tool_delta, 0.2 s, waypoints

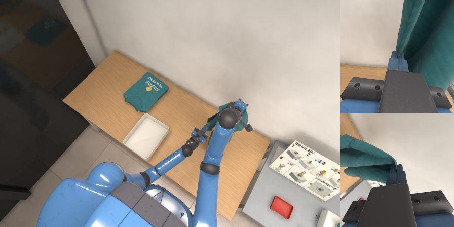R 342 864 439, 53 62 59, 42 -79 45, 3. L 241 1217 475, 65 4 76, 76 0 -65, 3. Base. Camera 2388, 0 91 42, 100 0 0

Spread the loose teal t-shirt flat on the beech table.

R494501497499500500497 L513490495500498507498 B500500500
